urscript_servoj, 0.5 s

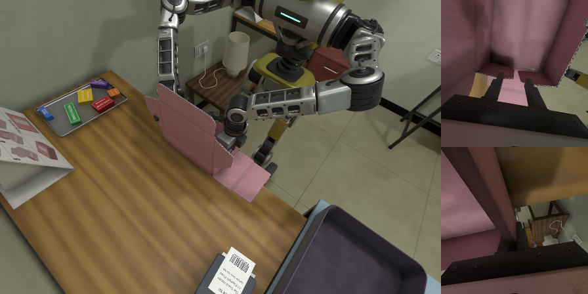R joints 86 23 -119 70 -65 78 -142, 435 -161 818, -40 -1 -91, 3 -100 0, 9. L joints 96 19 -119 83 -81 64 -28, 480 83 867, 0 0 -100, -100 -1 0, 45. Torso joints 426. Base. Camera 869 283 1500, -50 -30 -82, -64 76 11
servoj([1.5028, 0.4037, -2.0820, 1.2161, -1.1421, 1.3641, -2.4832]) # right
rq_move(235) # right
servoj([1.6720, 0.3275, -2.0753, 1.4566, -1.4105, 1.1161, -0.4925]) # left
rq_move(151) # left
set_torso([0.426])
set_base([0.000, 0.000, 0.0000])

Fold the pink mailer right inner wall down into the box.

servoj([1.4707, 0.3903, -2.0792, 1.1735, -1.1405, 1.3542, -2.5025]) # right
rq_move(234) # right
servoj([1.6789, 0.3296, -2.0698, 1.4578, -1.4003, 1.1282, -0.4978]) # left
set_base([0.000, 0.000, 0.0001])
